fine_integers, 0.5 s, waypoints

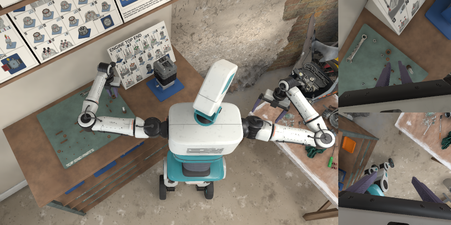R 196 -388 179, -18 10 -98, -50 -87 0, 128. L 376 495 112, -1 -1 -100, -15 -99 1, 28. Base. Camera -430 190 1465, 45 -2 -89, -1 -100 2
19593,-38784,17906,-29688,7929,3064,12800,37580,49523,11227,31265,-2373,-121,2764,0,0,0

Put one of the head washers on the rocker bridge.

19577,-38788,17906,-29695,7930,3066,12800,37584,52923,6695,31247,-2921,7,2763,1,4,3
